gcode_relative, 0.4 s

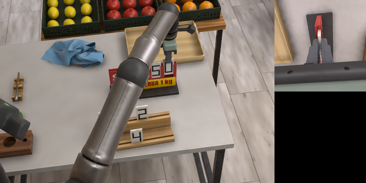R 612 -365 164, 0 0 -100, -100 2 0, 5. Camera -630 -139 1356, 68 -5 -74, -13 -99 -6

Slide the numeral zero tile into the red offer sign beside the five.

G91 G1 X0.8 Y-0.2 Z-9.7 A0.0 B0.0 C0.0 S0.0
